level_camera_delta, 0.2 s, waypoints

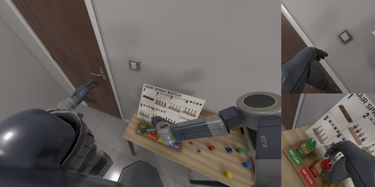R 95 628 257, 0 100 0, -3 0 100, 36, tips 15 21 124, 24 72 125, 6 73 125, -10 41 58, -22 41 53. L -286 441 403, 27 71 66, -27 71 -65, 96, tips 15 12 123, 21 -106 124, 4 -106 125, -13 -107 122, -28 -104 102. Base. Camera 734, 0 74 67, 100 0 0

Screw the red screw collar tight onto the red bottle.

R501499499500446500501t500499500i499501500m500500500r501497504l501499503 L500500500500500500500 B500500500
